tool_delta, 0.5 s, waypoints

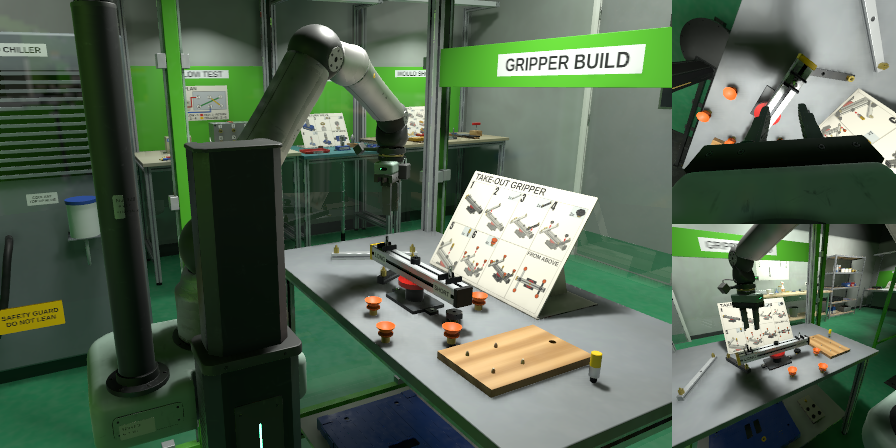R 132 304 1279, 0 100 -1, 42 1 91, 40. Base. Camera 518, 0 26 97, 100 1 0

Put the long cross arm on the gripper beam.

R612648580499500462500 B500500500
